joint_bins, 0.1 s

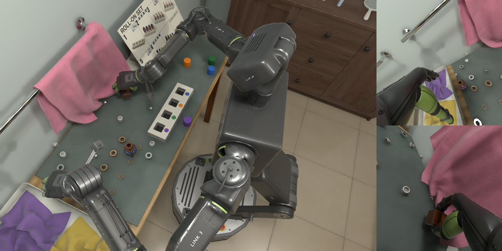R joints 80 45 -98 112 -151 62 -122, 536 -149 859, 25 -20 -95, 90 40 15, 34, tips 12 21 124, 24 68 125, 7 71 125, -10 42 57, -21 41 51. L joints 74 70 -53 111 70 -82 36, 489 343 1030, 0 0 -100, -100 0 0, 96, tips 15 12 123, 21 -106 124, 4 -106 125, -13 -107 122, -28 -104 102. Torso joints 381. Base. Camera 141 491 1836, 7 -49 -87, -97 -25 6

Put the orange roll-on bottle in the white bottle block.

128 123 130 126 134 139 135 49 129 128 128 128 128 128 128 128 128 128 128 128 128 128 128 128 128 128 128 128 128 128 255 128 128 128 128 128 128 128 128 128 128 128 128 128 128 128 128 128 128 128
